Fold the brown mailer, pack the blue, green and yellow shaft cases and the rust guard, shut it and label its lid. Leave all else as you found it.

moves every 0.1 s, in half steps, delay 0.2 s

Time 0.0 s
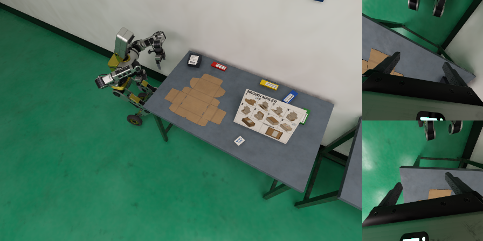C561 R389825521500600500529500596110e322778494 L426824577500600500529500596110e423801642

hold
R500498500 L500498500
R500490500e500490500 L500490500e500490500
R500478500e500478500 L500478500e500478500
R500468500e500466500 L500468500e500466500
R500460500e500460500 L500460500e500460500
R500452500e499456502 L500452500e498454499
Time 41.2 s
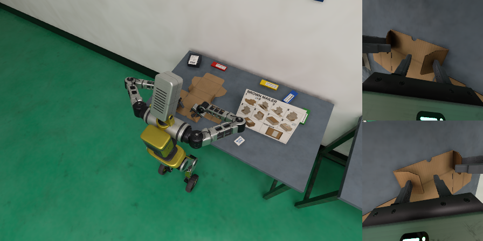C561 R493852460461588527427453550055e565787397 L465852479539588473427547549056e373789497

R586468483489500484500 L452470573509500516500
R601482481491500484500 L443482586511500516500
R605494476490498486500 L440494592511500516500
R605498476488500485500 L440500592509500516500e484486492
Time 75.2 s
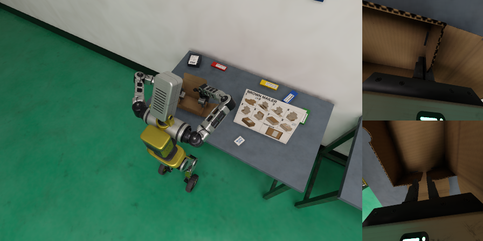C561 R514847476500600499545501589022e547760421 L466862506511597520412500548002e393784503

hold
hold
hold
hold
hold
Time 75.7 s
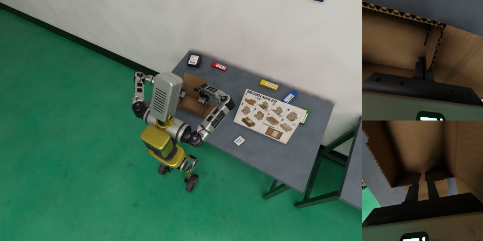C561 R514848477500600499545502589022e547761422 L466862506511597520412500548002e393784503

hold
hold
L502494501
L499456496
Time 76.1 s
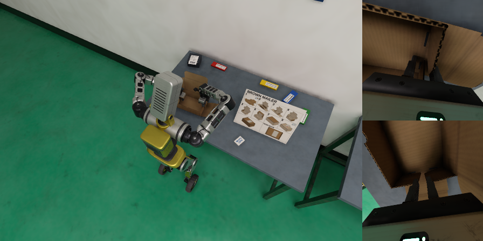C561 R514848478500600500545500589020e547761422 L466864506509598519412499548030e393785503

L493416489500500500516
L482398490497500495500
L470404496495500490500
L450418511494498487500
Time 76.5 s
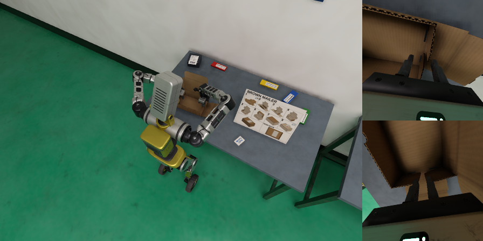C561 R514848478500600500545500589020e546761422 L465851504510598519412500548046e391781503

L431434523492498487500
L420450532491498489500
L413464538493498489500
L412482542494498487500
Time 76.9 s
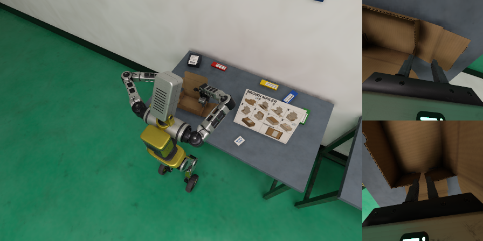C561 R514848478500600500545500589020e546761422 L452834507519597514412511547046e373775498

L413504547492498487500
L416530548491500489500
L422546550493500489500
L426556551496498492500
